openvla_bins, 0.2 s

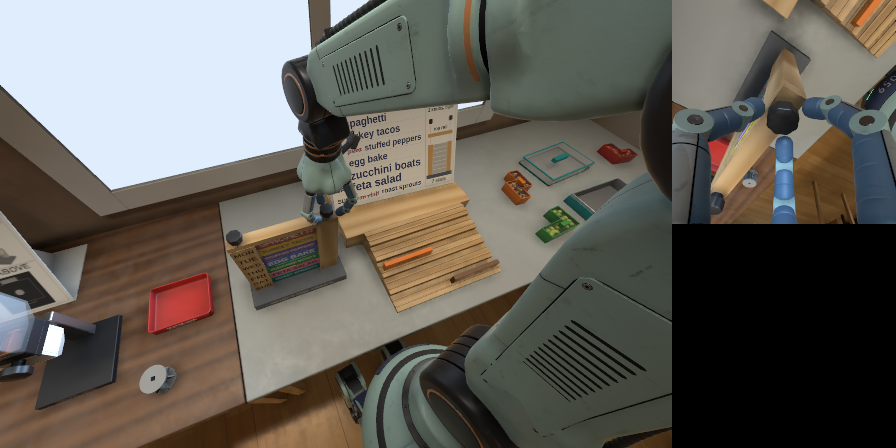R -21 -31 530, 0 57 82, 40 75 -52, 39, tips 0 -28 147, 23 14 147, -24 14 146. Base. Camera 692, 0 -57 -82

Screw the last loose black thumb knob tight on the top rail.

128 128 128 128 128 128 54 128 133 128 123 125 128 132 126 128 128 128 128
